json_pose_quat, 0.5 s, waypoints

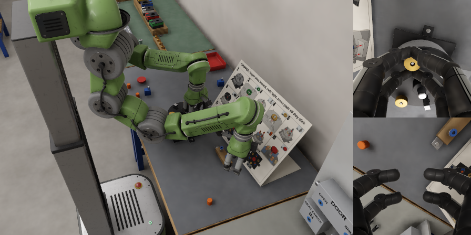R 425 -399 123, 0 0 -100, 76 65 0, 29, tips 18 -23 130, 18 23 131, -18 23 131, -18 -23 130. L 391 -103 104, 0 0 -100, -98 -21 0, 0, tips 19 2 145, 18 -5 147, -18 -5 147, -18 6 147. Base. Camera 8 -968 1012, 24 68 -70, 94 -34 -1
{"right": {"position": [0.425, -0.399, 0.123], "rotation": [0.002, -0.418, -0.908, 0.000], "gripper": 0.029, "thumb": [0.018, -0.023, 0.130], "index": [0.018, 0.023, 0.131], "middle": [-0.018, 0.023, 0.131], "ring": [-0.018, -0.023, 0.130]}, "left": {"position": [0.391, -0.103, 0.104], "rotation": [0.000, 0.779, -0.628, 0.001], "gripper": 0.000, "thumb": [0.019, 0.002, 0.145], "index": [0.018, -0.005, 0.147], "middle": [-0.018, -0.005, 0.147], "ring": [-0.018, 0.006, 0.147]}, "base": [0.000, 0.000, 0.000]}

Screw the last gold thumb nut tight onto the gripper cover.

{"right": {"thumb": [0.018, -0.023, 0.131], "ring": [-0.018, -0.022, 0.131]}, "left": {"position": [0.392, -0.103, 0.104], "rotation": [0.000, 0.964, -0.266, 0.000], "gripper": 0.020, "thumb": [0.018, 0.018, 0.147], "index": [0.018, -0.018, 0.147], "middle": [-0.018, -0.016, 0.147], "ring": [-0.018, 0.019, 0.147]}, "base": [0.001, 0.000, 0.000]}
